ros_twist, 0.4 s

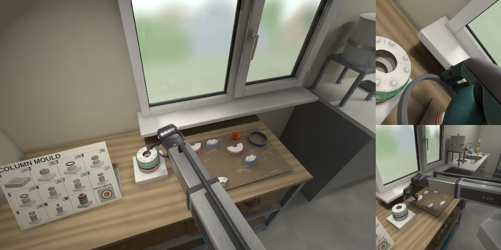R 543 546 177, 10 -9 -99, 71 71 0, 93, tips 16 -19 117, 22 108 117, 4 110 121, -12 107 119, -28 99 100. Base. Camera 30 206 883, 68 29 -68, 40 -92 0

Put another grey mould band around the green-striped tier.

twist: {linear: {x: -0.108, y: 0.190, z: -0.016}, angular: {x: -0.01, y: -0.03, z: 0.31}}
gripper: {position: 0.093}
thumb: {thumb_x: 0.000, thumb_y: 0.000, thumb_z: 0.000}
index: {index_x: 0.000, index_y: 0.000, index_z: 0.000}
middle: {middle_x: 0.000, middle_y: 0.000, middle_z: 0.000}
ring: {ring_x: 0.000, ring_y: 0.000, ring_z: 0.000}
little: {little_x: 0.000, little_y: 0.000, little_z: 0.000}
cmd_vel: {linear: {x: 0.000, y: 0.000}, angular: {z: 0.000}}
